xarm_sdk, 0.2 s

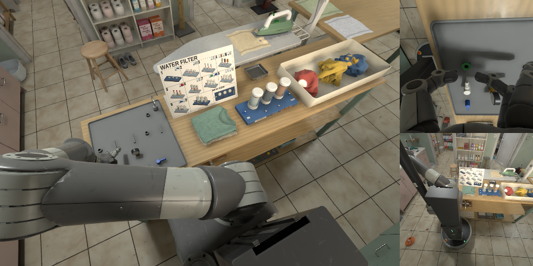R 403 351 51, -2 -13 -99, 99 -10 0, 34, tips 0 -30 158, 30 124 158, 0 28 160, -30 125 157. Base. Head -26 60. Camera 0 128 895, 45 -22 -87, -44 -90 0
arm.set_servo_cartesian([402.8, 351.4, 50.6, -179.8, 7.7, 84.2])
arm.set_gripper_position(192)
arm.move_thumb(0.0, -29.8, 157.6)
arm.move_index(30.3, 123.7, 158.0)
arm.move_middle(0.0, 27.8, 159.7)
arm.move_ring(-30.3, 124.7, 157.0)
base.move(0.0, 0.0, 0.0)
head.move(-26.0, 59.9)

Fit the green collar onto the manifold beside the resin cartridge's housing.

arm.set_servo_cartesian([404.2, 351.0, 43.0, -179.8, 7.8, 84.2])
arm.set_gripper_position(193)
arm.move_thumb(0.0, -30.2, 157.7)
arm.move_index(30.3, 125.1, 157.3)
arm.move_middle(0.0, 27.9, 159.6)
arm.move_ring(-30.3, 125.0, 156.6)
base.move(0.1, 0.0, 0.0)
